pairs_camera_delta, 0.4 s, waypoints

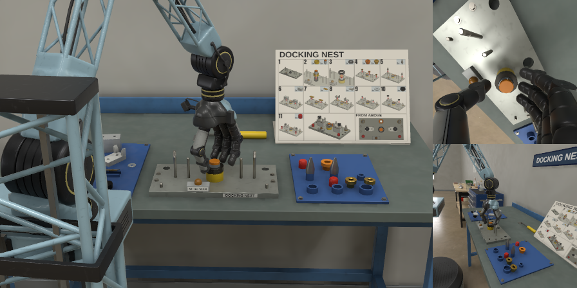R -6 43 1611, 2 92 40, 62 -32 71, 54, tips 0 -40 176, 30 36 178, 0 37 178, -30 37 178. Base. Camera 750, -1 -92 -40

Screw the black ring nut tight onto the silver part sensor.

position x=+2 y=+1 z=-1 rotation rx=-0.8 ry=-42.8 rz=-18.3 thumb thumb_x=+0 thumb_y=+0 thumb_z=+0 index index_x=+0 index_y=+0 index_z=+0 middle middle_x=+0 middle_y=+0 middle_z=+0 ring ring_x=+0 ring_y=+0 ring_z=+0 | base forward=+0 left=+0 turn_left=+0.0
